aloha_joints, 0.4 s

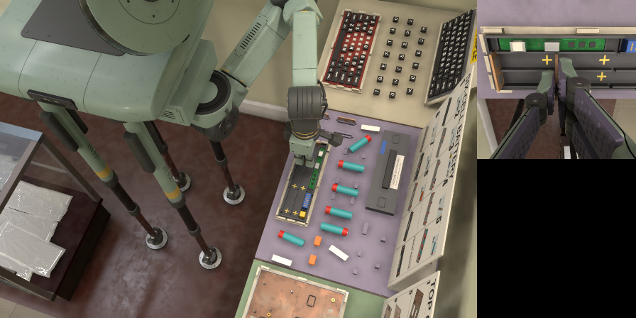R joints -69 113 57 135 51 95 -74, 490 -43 878, 0 0 -100, 0 -100 0, 2. Torso joints 496. Camera 655 -615 1991, -26 41 -87, 94 32 -12
[-1.210, 1.968, 0.988, 2.358, 0.882, 1.654, -1.297, 0.02, 0.496]

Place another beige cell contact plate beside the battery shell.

[-1.216, 1.962, 0.995, 2.379, 0.898, 1.640, -1.304, 0.00, 0.496]
